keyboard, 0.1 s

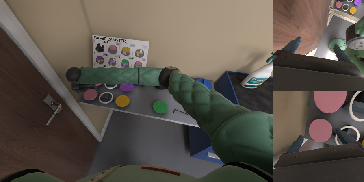R -342 655 521, -7 96 29, 97 0 24, 110. L -450 51 -158, -20 86 46, 98 22 3, 110. Base. Head -2 52. Camera 1593, 0 79 62, 100 0 0

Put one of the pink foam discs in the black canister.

R> d1 f9 w2 k3 l1
